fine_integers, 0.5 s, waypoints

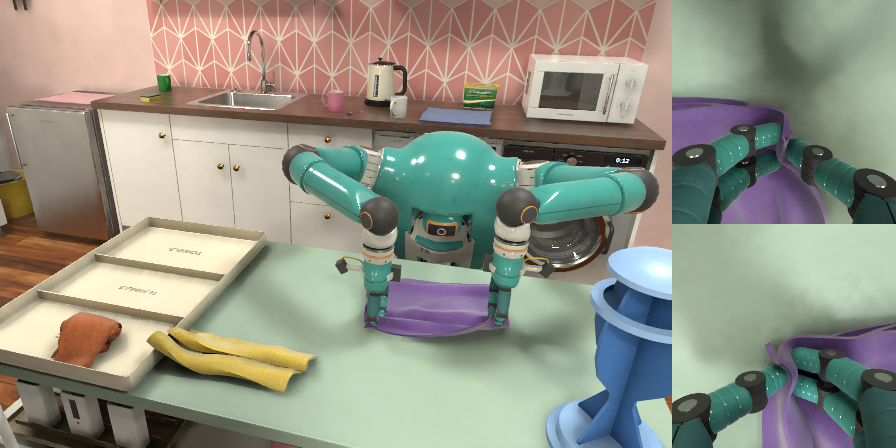R 604 -95 817, -3 0 -100, -100 -5 3, 1, tips 0 -6 139, 12 13 144, -12 12 144. L 569 144 848, -2 0 -100, 100 2 -2, 1, tips 0 9 143, 12 -9 145, -12 -9 145. Base. Camera 1436 46 1408, -88 -24 -41, -27 96 1
60370,-9465,81738,22610,-21525,-272,143,0,-628,13925,1151,1280,14361,-1152,1169,14375,56900,14441,84772,-21895,-22307,199,51,0,878,14303,1152,-894,14486,-1151,-872,14511,0,0,0

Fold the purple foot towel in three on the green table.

59517,-9470,81830,22599,-21527,-275,6,0,750,13348,1151,-284,13789,-1152,-340,13809,56689,14435,84766,-21891,-22301,206,0,0,-1105,13196,1152,518,13830,-1151,730,13773,15,-63,-5
